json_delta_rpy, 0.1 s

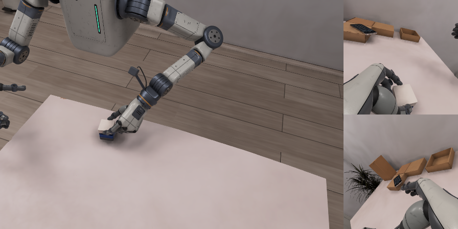R 467 -28 204, -27 93 -24, 96 27 -1, 96, tips 15 -12 123, 21 106 124, 4 106 125, -13 107 122, -28 104 102. L 346 184 58, 16 -75 -65, -98 -21 -1, 27, tips 15 -18 124, 15 -75 125, 6 -45 63, -10 -43 56, -22 -42 51. Camera 838 511 782, -64 -15 -75, -31 95 7

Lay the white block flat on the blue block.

{"left": {"position": {"x": 0.1, "y": 0.0, "z": -2.6}, "grip": 0.13}}
